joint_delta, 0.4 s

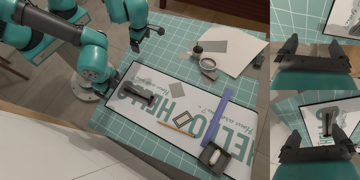R joints -19 53 85 -25 51 22, 700 -57 144, 0 0 -100, -24 97 0, 94. L joints -6 42 105 -32 40 44, 635 218 121, 0 0 -100, 20 -98 0, 94. Camera 995 -122 690, -34 21 -92, 74 66 -13

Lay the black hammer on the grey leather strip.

done
